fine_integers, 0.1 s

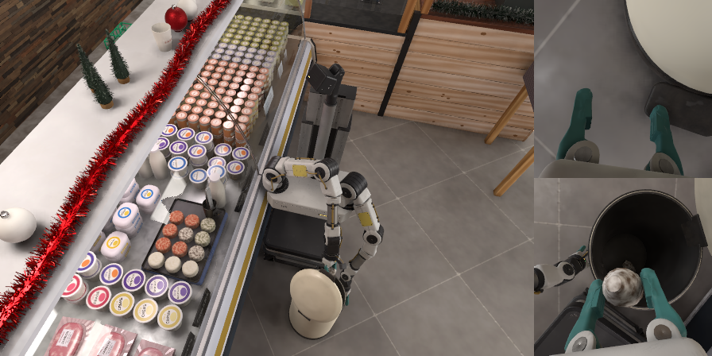R 370 166 438, 38 16 -91, 80 -56 24, 43. L 329 283 38, 39 1 -92, -37 -92 -17, 71. Camera 1104 2 2007, -60 -13 -79, -24 97 3
36961,16592,43755,26522,14600,6607,4252,32882,28322,3840,-29240,6103,-5934,7121

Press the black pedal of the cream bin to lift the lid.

39324,16767,41640,25455,14486,7380,3273,32888,28315,3675,-29145,6147,-5921,7110
